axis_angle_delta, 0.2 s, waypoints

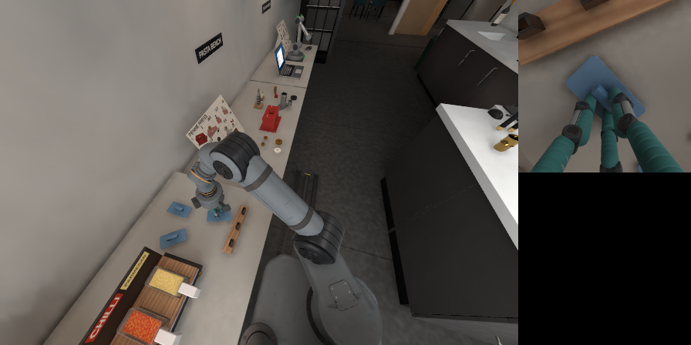R 290 473 25, 0 1 -100, -94 -35 0, 22. Base. Camera 12 190 779, 59 18 -79, 29 -96 0

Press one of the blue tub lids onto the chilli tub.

position: 0.0 0.0 0.0; rotation: 0.96 -0.21 -0.19 0.1; gripper: 1.3
base: 0.0 0.0 0.0
